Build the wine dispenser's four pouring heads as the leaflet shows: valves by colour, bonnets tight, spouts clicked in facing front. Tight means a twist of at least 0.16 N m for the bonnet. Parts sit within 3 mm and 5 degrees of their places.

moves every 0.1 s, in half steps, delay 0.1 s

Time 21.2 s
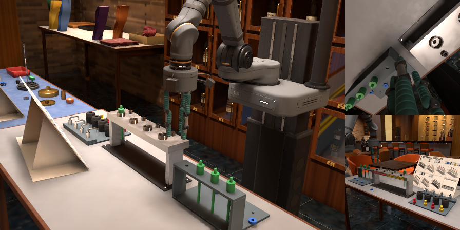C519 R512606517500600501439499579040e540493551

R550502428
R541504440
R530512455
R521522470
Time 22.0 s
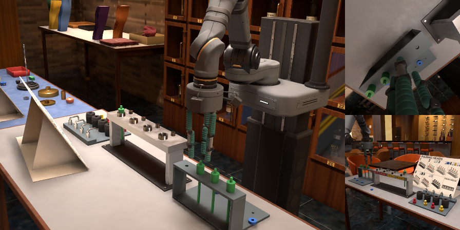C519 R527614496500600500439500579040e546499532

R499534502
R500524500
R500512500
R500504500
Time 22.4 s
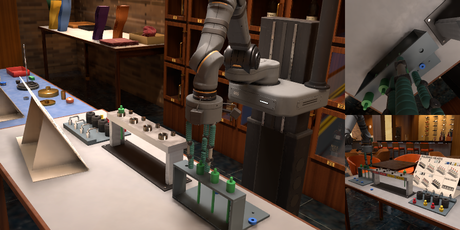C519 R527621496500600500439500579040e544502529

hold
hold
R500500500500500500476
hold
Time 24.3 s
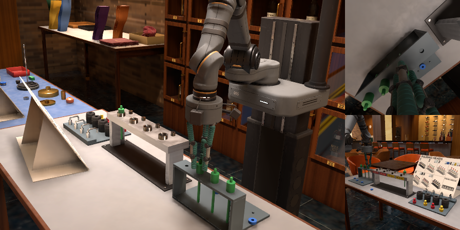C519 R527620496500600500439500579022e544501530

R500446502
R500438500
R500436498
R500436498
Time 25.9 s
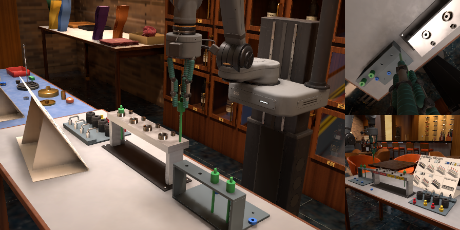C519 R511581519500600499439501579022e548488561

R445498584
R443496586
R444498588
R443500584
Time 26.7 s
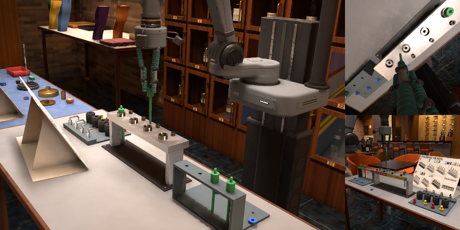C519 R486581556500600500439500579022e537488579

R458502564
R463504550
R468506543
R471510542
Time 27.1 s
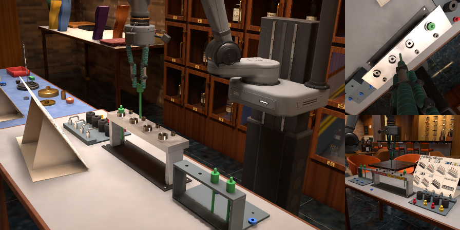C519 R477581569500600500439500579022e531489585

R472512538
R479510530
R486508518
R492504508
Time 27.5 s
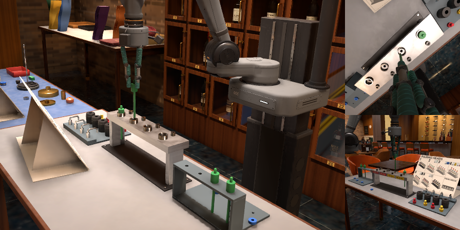C519 R472584577500600500439500579022e526490589

hold
R500500500
hold
hold
R500504502
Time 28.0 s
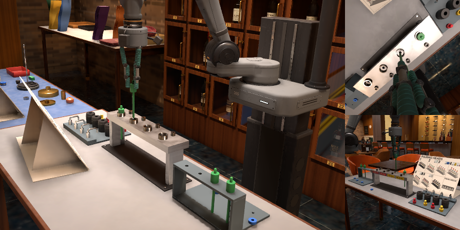C519 R471584577500600500439500579022e526490589

R500510502
R500512502
R500512502
R500512502
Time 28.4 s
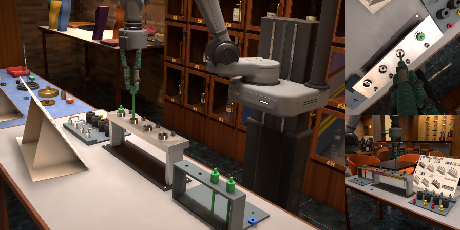C519 R472586578500600500439500579022e525490589

R500512500
hold
hold
hold
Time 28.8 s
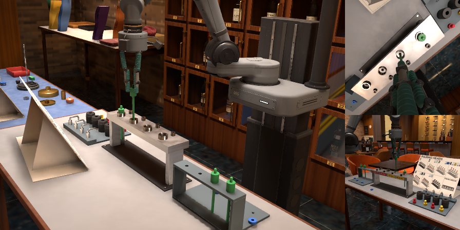C519 R471588578500600500439500579022e525491589

R502502501
R502506500
R502510500
R501510498
R500510500
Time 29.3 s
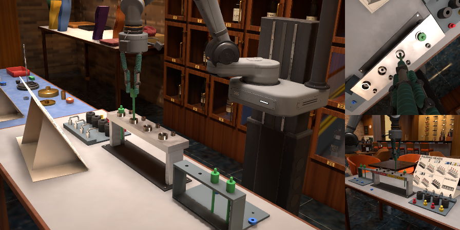C519 R472589578500600500439500579022e524491589

R500512500
R498516500
R498522500
R498530500
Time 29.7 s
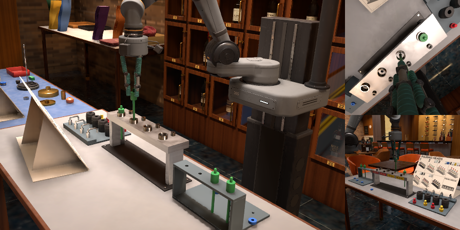C519 R472592578500600500439500579022e523491588

R500534500
R500536500
R500538502
R500538502
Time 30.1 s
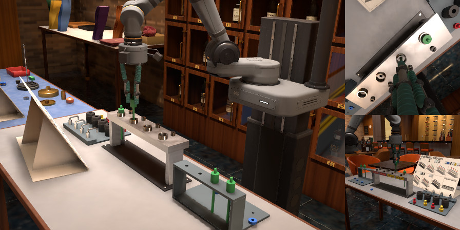C519 R472600578500600500439500579022e520493588

R500536502
R502530501
R502522500
R500516500
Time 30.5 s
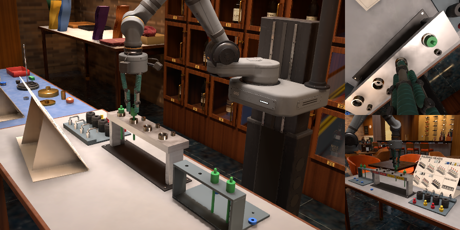C519 R472608578500600500439500579022e515495587

R500512500
R500512500
R500512500
R500514500
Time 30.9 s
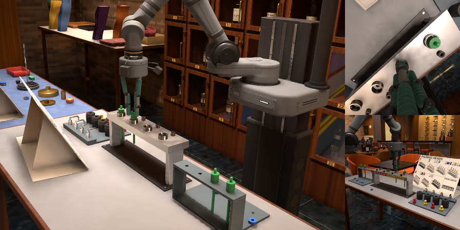C519 R472611578500600500439500579022e514496586

R500514500
R500512500
R500510500
hold
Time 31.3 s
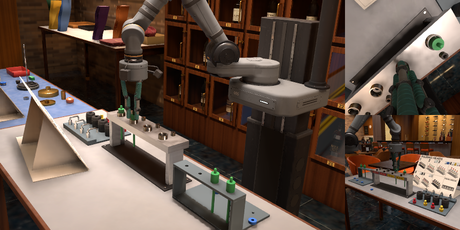C519 R472614578500600500439500579022e512498586

hold
R500502500500500500518
R500500500
R500498500
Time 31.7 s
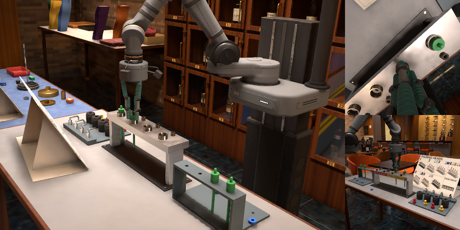C519 R472614578500600500439500579022e512497586

hold
hold
hold
hold
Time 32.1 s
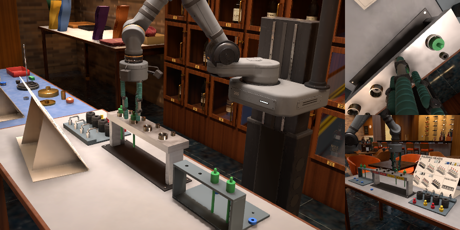C519 R472614578500600500439500579040e512497586

R500488500
R500474500
R500458498
R504450493
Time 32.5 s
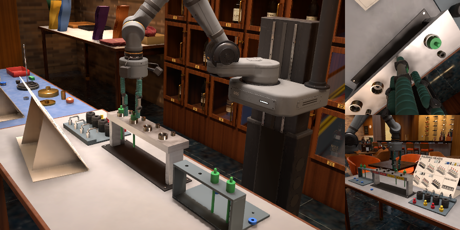C519 R472608578499600500439500579040e516495587

R518462473
R535480450
R547494431
R554500418
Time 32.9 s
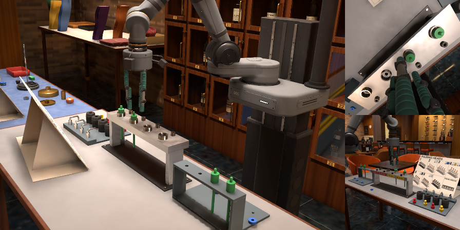C519 R477603570499600500439500579040e521493584

R557504416
R559504413
R561502413500500498500
R561502413
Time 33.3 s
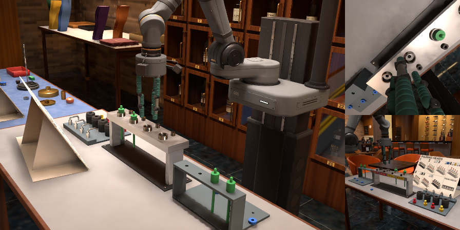C519 R491603549499600500439499579040e530491571

R562504410
R560506411
R559506415
R559506415
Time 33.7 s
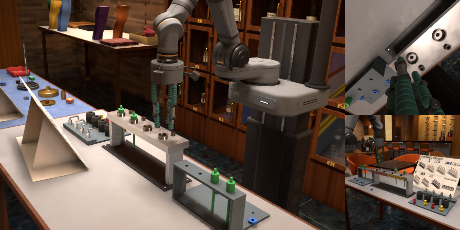C519 R503604532500600500439499579040e536491562

R560504417
R559504415
R559502415
R559502415
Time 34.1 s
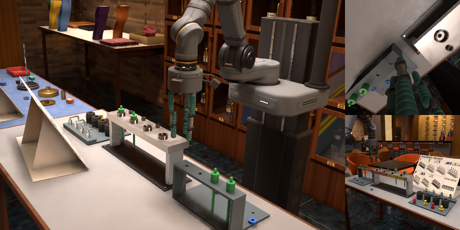C519 R516605513500600501439499579040e542492550

R559502415
R558502418
R551504423
R542508436
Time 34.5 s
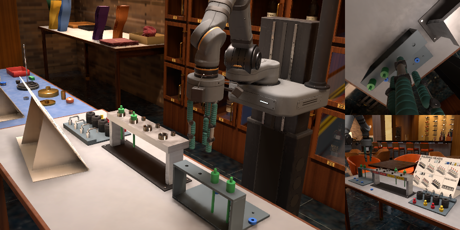C519 R529606495500600501439499579040e549495538

R529514451
R522522464
R515532478
R507540488
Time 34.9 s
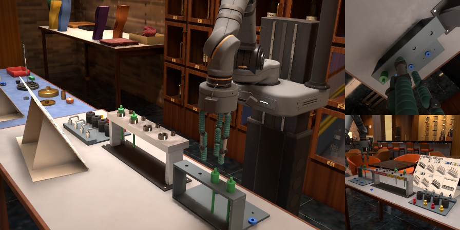C519 R535610485500600501439500579040e552499529

R503544495
R501542498
R502534500
R500524502
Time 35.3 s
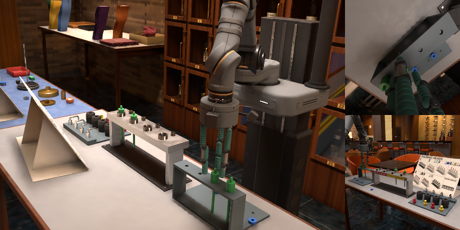C519 R536620484500600500439500579040e551504522

R500514502
hold
hold
hold
R500498500500500500476
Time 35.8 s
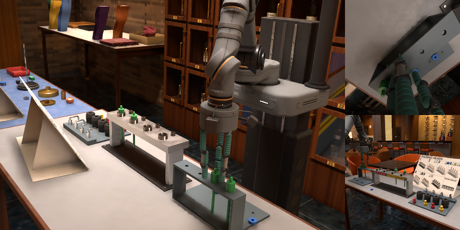C519 R536621484500600500439500579040e551505522

hold
R501500498
hold
hold
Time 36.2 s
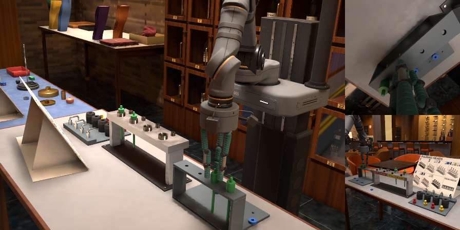C519 R536621484500600500439500579023e551505522

hold
hold
R500500500500500500492
hold
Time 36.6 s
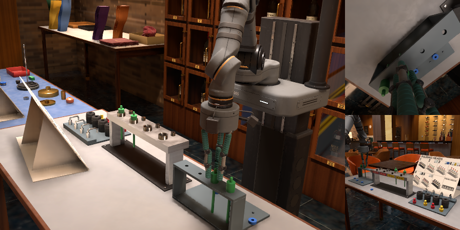C519 R536621484500600500439500579022e551505522

hold
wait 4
R500490500
R500478500
R500460500
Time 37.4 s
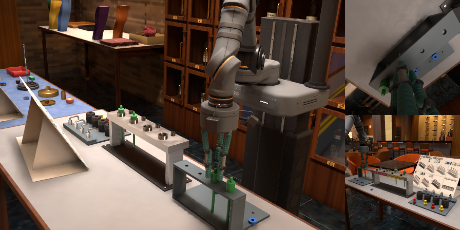C519 R536620484500600500439500579022e551503523

R498446500
R498438500
R499438502
R498438500
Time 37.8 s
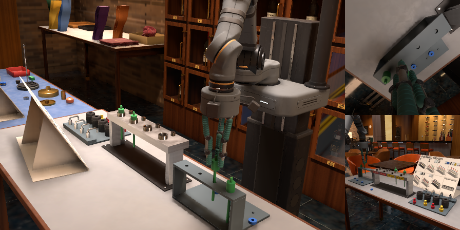C519 R536610484500600500439500579022e553499528

R500438500
R500436500
R500436500
R497438503
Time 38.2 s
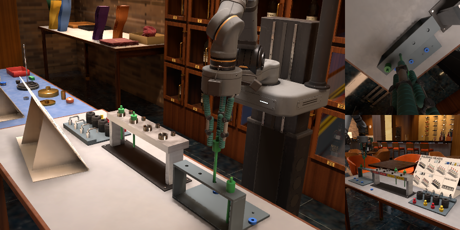C519 R536595484500600500439500579022e555495533

R492442510
R482452525
R470466545
R456484563
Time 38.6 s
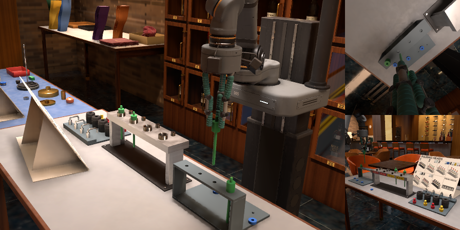C519 R533582488500600499439500579022e555492542

R447494575
R444498580
R446500580
R446500580
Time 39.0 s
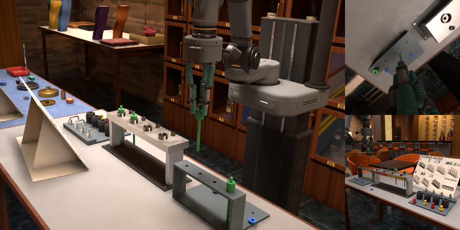C519 R523580502500600499439501579022e552489551

R448498581
R449500583
R450500587
R448500587
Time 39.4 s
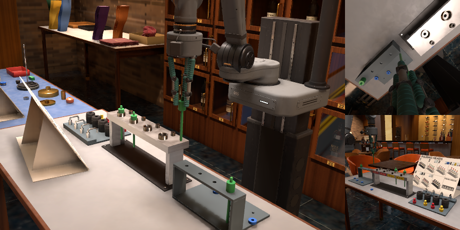C519 R512580520500600499439500579022e549487562

R445498586
R442496582
R443496578
R447498575
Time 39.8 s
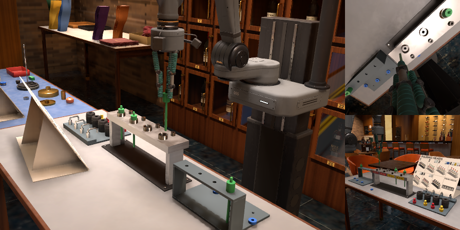C519 R500580539500600499439501579022e544487572

R452500572
R462502561
R470504547
R479510532
